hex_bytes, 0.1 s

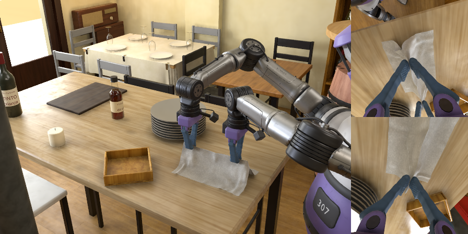R 34 630 1067, 0 100 -1, -53 0 -85, 2. L 178 630 976, 0 100 0, -54 0 -84, 2. Camera 711, -1 44 90, 100 3 0

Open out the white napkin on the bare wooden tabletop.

800800800800800800F36800800800800800800F30
